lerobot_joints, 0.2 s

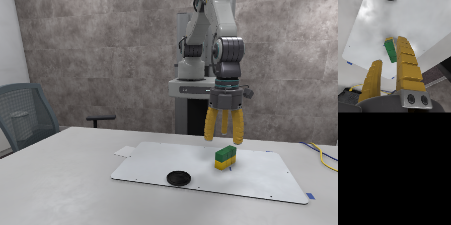R joints -19 60 80 41 53, 536 169 89, -1 0 -100, -55 -83 1, 67. Torso joints 506. Camera 1103 157 313, -93 -25 -26, -25 97 -1
{"j1.pos": -19.5, "j2.pos": 59.8, "j3.pos": 79.9, "j4.pos": 40.8, "j5.pos": 52.9, "grip.pos": 67, "t1.pos": 505.5}

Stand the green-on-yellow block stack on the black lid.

{"j1.pos": -19.4, "j2.pos": 60.3, "j3.pos": 80.3, "j4.pos": 39.4, "j5.pos": 53.3, "grip.pos": 66, "t1.pos": 505.6}
